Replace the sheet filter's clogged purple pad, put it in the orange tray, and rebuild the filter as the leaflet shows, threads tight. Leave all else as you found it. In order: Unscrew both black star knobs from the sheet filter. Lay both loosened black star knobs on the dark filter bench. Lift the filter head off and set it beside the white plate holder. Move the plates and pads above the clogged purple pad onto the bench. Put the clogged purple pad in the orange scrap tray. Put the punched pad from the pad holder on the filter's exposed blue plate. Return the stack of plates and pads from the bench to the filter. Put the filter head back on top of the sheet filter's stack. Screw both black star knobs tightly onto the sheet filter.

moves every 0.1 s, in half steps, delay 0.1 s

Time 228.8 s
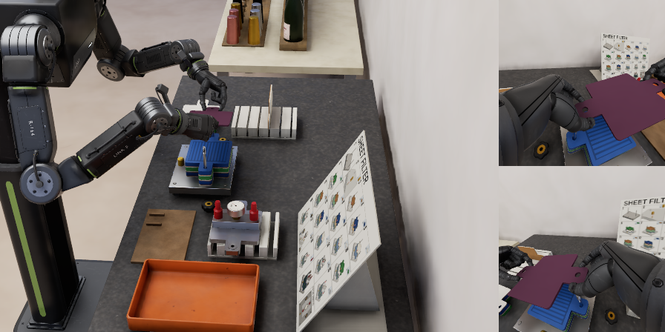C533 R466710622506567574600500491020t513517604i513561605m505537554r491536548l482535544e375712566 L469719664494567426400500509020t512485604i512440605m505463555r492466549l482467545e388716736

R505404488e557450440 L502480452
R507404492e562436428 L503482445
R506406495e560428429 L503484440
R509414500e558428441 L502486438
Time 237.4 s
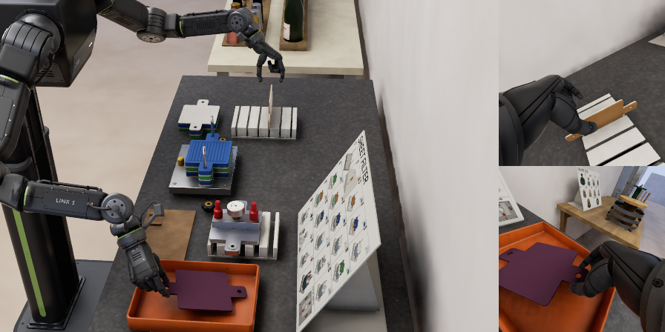C533 R447752519541591507516500401019t513517604i512560605m505538553r491536547l482535543e351695547 L511723717497594466400500508034t512493605i512429605m505463562r492466555l482467550e417693754

R494532501
R494532501498500505500
R494530501
R496520500499500503500
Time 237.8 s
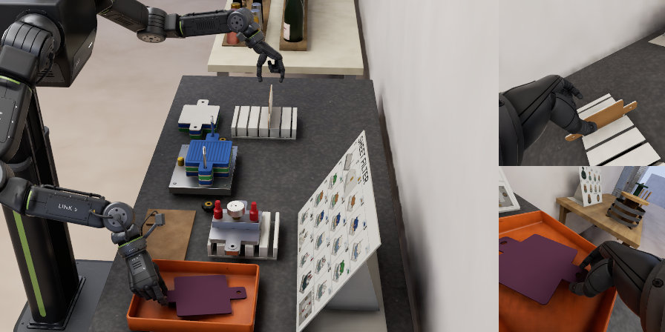C533 R446758519538592506516500401019t513517604i512560605m505538553r491536547l482535543e353698549 L511723717497594466400500508034t512493605i512429605m505463562r492466555l482467550e417693754

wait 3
Rt500509498i501491498
Rt499500500i500499500
Rt500499500i500501500
Rt500499500i500502500
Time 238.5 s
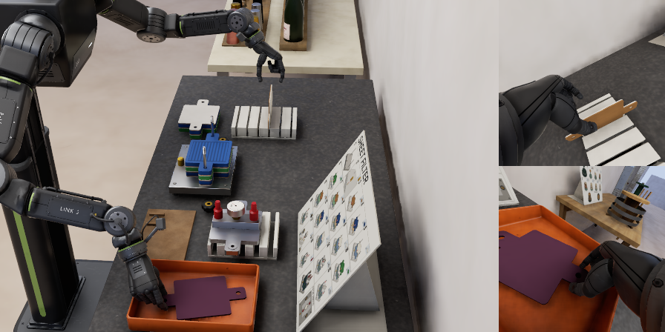C533 R446760519537593506516500401021t513516604i512561605m505538553r491536547l482535543e353699550 L511723717497594466400500508034t512493605i512429605m505463562r492466555l482467550e417693754

Rt500498500i500502500
Rt500497500i500503500
Rt500491500i500509500m500499504r500498502l500500501
Rt500489500i501513500m500500505r500499503l501498503
Rt500489500i501513500m500500505r500498505l501498504
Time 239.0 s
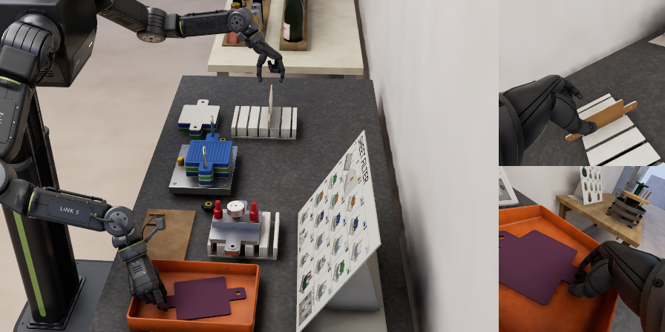C533 R446760519537593506516500401026t513513605i512564605m505537554r491536548l481535543e353699550 L511723717497594466400500508034t512493605i512429605m505463562r492466555l482467550e417693754

Rt500492499i501509499m500500505r500499503l500499502
Ri500501499m500499504r500500502l500500501
Rt499498499i500496500m500499503r500500502l500500501
Rt499502500m500500502
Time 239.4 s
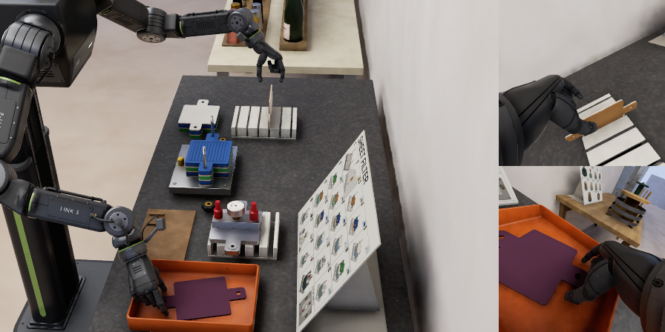C533 R446761519537593506516500401042t513502604i513577605m505537560r491534552l482533547e353699550 L511723717497594466400500508034t512493605i512429605m505463562r492466555l482467550e417693754

Rt500504501r500500502l500500501
Rt500502501i500498500r500500502l501500503
Rt500508501i500492500r500500501l501500502
Rt500514500i500486499m500500497r500500498l501500499
